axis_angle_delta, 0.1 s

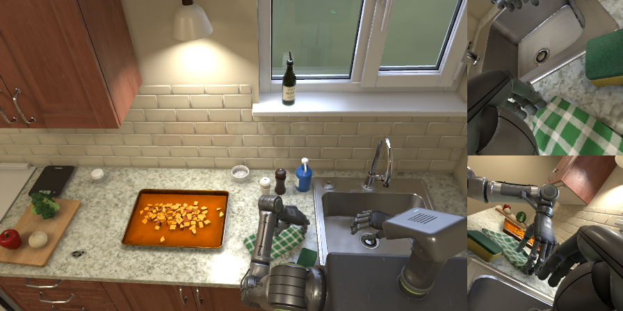R 545 -39 988, 11 61 -79, 15 77 62, 40, tips 18 26 148, 25 84 149, 5 84 149, -15 85 145, -33 88 130. L 584 238 933, 11 13 -99, -26 96 10, 102, tips 18 4 148, 25 -116 149, 5 -116 149, -15 -116 145, -33 -116 126. Camera -384 311 2292, 73 11 -68, 9 -99 -7

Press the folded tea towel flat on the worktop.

right position: 0.0 0.0 0.0; gripper: 4.0; thumb: 0.0 0.0 0.0; index: 0.0 0.0 0.0; middle: 0.0 0.0 0.0; ring: 0.0 0.0 0.0; little: 0.0 0.0 0.0
left position: 0.0 0.0 0.0; rotation: 0.99 0.11 0.04 0.3; gripper: 10.2; thumb: 0.0 0.0 0.0; index: 0.0 0.0 0.0; middle: 0.0 0.0 0.0; ring: 0.0 0.0 0.0; little: 0.0 0.0 0.0
